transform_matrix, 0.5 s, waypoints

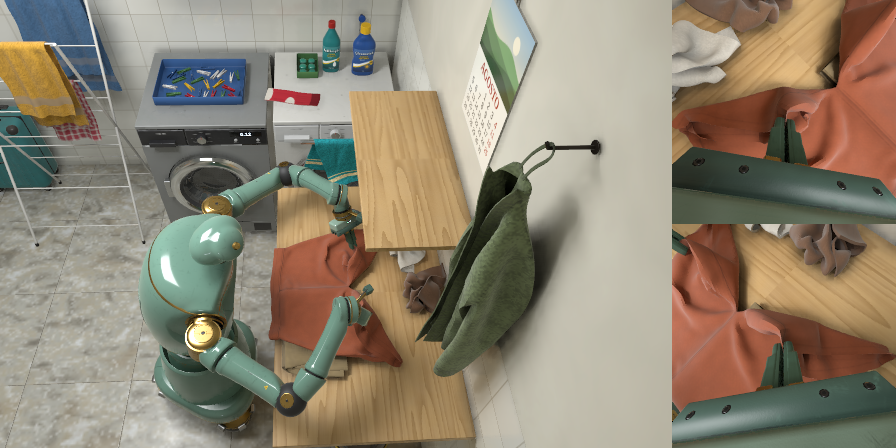R 606 -131 963, 28 42 -86, 82 -57 0, 3. L 611 148 942, 28 -42 -87, -83 -55 0, 2. Base. Camera 436 -893 2450, 6 60 -80, 100 -6 3
right matrix: 0.491 0.824 0.282 0.606 0.712 -0.566 0.415 -0.131 0.502 -0.003 -0.865 0.963; gripper: 0.003
left matrix: 0.476 -0.835 0.276 0.611 -0.723 -0.550 -0.418 0.148 0.500 0.000 -0.866 0.942; gripper: 0.002
base: 0.000 0.000 0.000

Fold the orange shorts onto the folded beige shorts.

right matrix: 0.584 0.707 0.399 0.667 0.585 -0.707 0.397 -0.106 0.563 0.002 -0.826 0.964; gripper: 0.005
left matrix: 0.583 -0.711 0.393 0.670 -0.588 -0.703 -0.399 0.123 0.560 0.001 -0.828 0.949; gripper: 0.001
